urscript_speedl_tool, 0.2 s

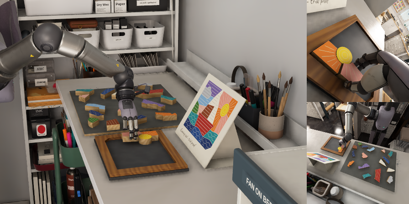R -71 640 1556, 0 100 0, 19 0 -98, 33, tips 13 16 105, 20 62 105, 5 61 106, -8 37 46. Base. Camera 675, 0 32 95, 100 0 0

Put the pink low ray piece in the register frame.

speedl(in_tool([0.000, 0.000, 0.006, 0.00, 0.00, 0.00]), a=5)
rq_move(199)
set_thumb([0.000, 0.000, 0.000])
set_index([0.000, 0.000, 0.000])
set_middle([0.000, 0.000, 0.000])
set_ring([0.000, 0.000, 0.000])
set_base([0.000, 0.000, 0.00])
